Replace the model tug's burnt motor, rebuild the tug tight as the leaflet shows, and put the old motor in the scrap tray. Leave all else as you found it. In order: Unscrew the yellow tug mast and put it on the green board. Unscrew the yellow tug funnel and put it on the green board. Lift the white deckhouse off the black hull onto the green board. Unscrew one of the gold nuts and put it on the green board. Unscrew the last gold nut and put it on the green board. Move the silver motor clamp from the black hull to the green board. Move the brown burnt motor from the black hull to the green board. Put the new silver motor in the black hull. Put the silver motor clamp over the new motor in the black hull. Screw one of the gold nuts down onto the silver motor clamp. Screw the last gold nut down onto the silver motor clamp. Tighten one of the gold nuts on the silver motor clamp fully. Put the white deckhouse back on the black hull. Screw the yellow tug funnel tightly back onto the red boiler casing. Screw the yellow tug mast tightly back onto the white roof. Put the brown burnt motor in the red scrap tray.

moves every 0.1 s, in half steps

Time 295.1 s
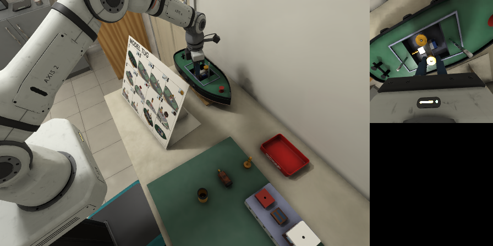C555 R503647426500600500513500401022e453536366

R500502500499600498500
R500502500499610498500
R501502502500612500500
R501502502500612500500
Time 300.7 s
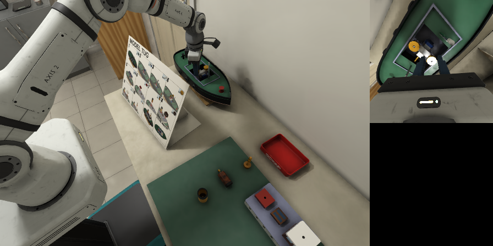C555 R503647426500600500488500401031e453536366

R500500500502406499500
R500498500500426500500
R500498500500458500500
R500500500500484500500
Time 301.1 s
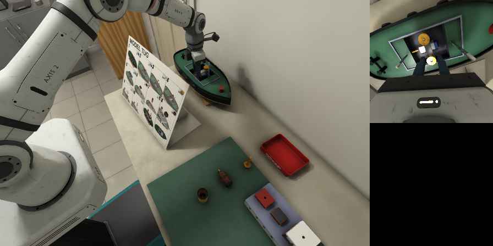C555 R503647426500600500531500405031e453536366

hold
R500500500500500500485
hold
hold
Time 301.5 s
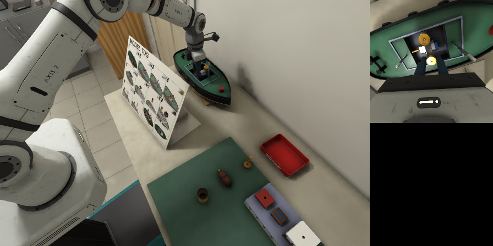C555 R503647426500600500532500405027e453536366

hold
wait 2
R500498500500506500500
R500498500500528500490
R500498500500554500500
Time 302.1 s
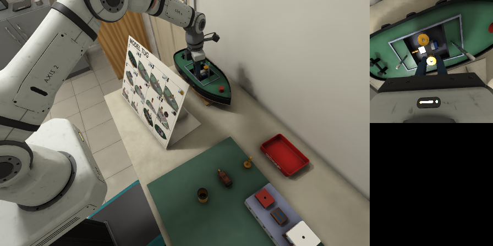C555 R503647426500600500528500404024e453536366

R500498500500582500500
R500498500500600500500
R500498500500608500500
R500498500500612500500
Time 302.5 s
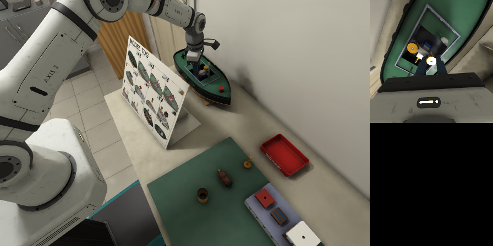C555 R503647426500600500469500405023e453536366

R501498502500612500500
R501498502500612500500
R501498502500612500500
R501498502500612500500
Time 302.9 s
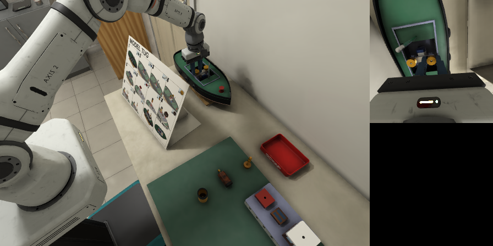C555 R503647426500600500406500465023e453536366

R501498502500612500500
R501498502500612500500
R501498502500612500500
R501498504500612500500
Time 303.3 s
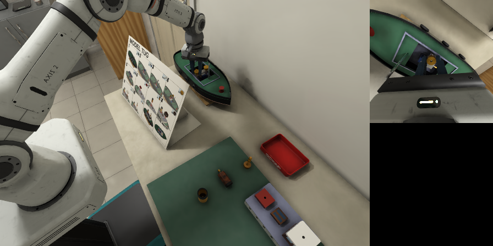C555 R503647426500600500410500543023e453536366

R503498503500612500500
R503498503502612499500
R503498501502612499500
R503498501502612499500
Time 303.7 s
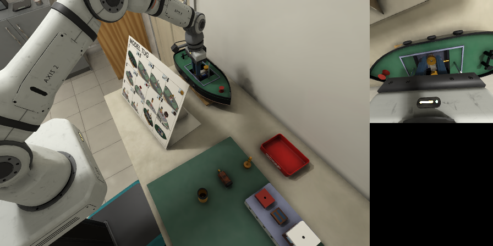C555 R503647426500600500458500591023e453536366

R503498501500612500500
R503498501500612500500
R504498500500612500500
R504498500500612500500
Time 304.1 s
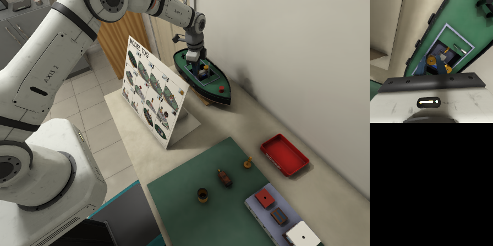C555 R503647426500600500545500589023e453536366

R504498499499612498500
R504498499500612500500
R502498499500612500500
R502498499500610500500
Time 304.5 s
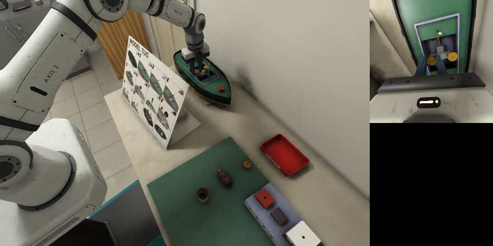C555 R503647426500600501595500530023e453536366

R502498499498594501500
R502498499498574501515
R502498499500542500508
R502498499500516500500
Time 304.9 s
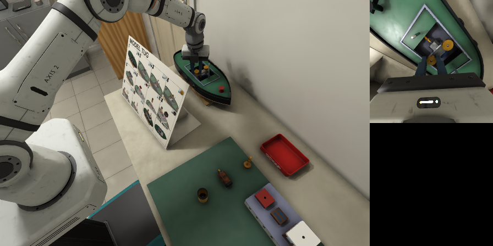C555 R503647426500600500598500478026e453536366

hold
hold
hold
hold
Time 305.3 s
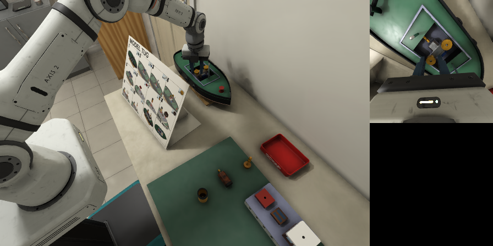C555 R503647426500600500597500477031e453536366

R499500498500474500500
R499500498500444500500
R500500500500416500500
R498500501500398500500
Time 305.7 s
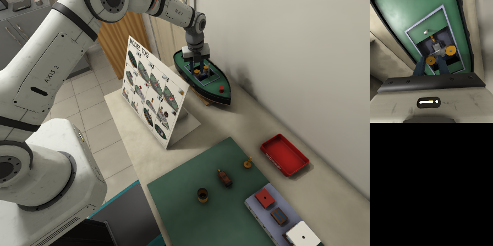C555 R503647426500600500598500520031e453536366

R498500501500390500500
R500500500500388500500
R500498500502388499500
R499500498500388500500
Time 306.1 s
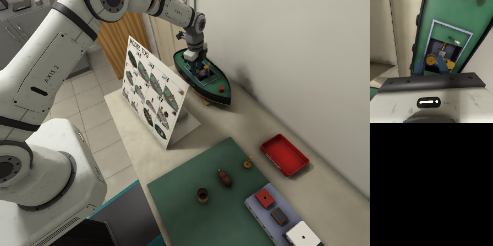C555 R503647426500600500554499584031e453536366

R499498498500388500500
R500498500500388500500
R500498500500388500500
R500500500500388500500
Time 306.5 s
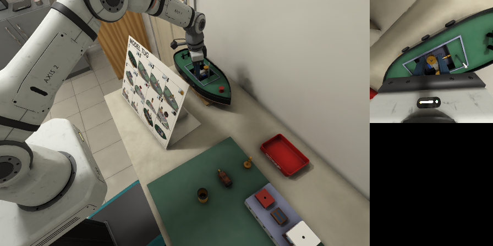C555 R503647426500600500477500597031e453536366

R500500500500388500500
R500500500500390500500
R500500500500390500500
R500500500500388500500
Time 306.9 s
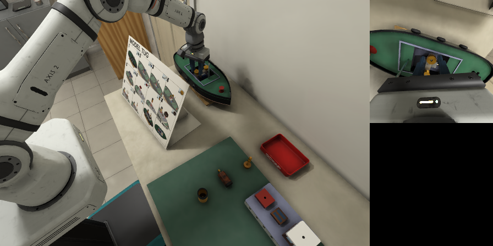C555 R503647426500600500415500552031e453536366

R500500500500388500500
R500498500500388500500
R499498498500388500500
R499500498500388500500
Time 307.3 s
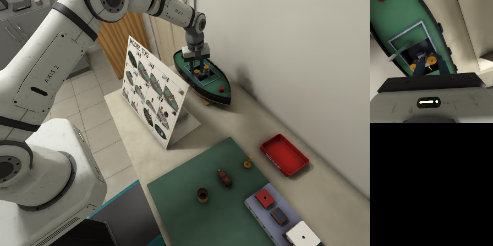C555 R503647426500600500403500475031e453536366

R500500500500388500500
R500500500500388500500
R500500500502388499500
R497500499502388499500
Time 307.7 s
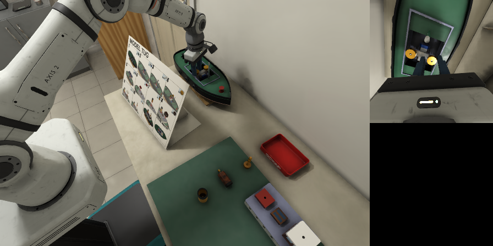C555 R503647426500600500450500413031e453536366

R500498500500388500500
R500498500500392500500
R500500500500406500500
R499500498500426500500
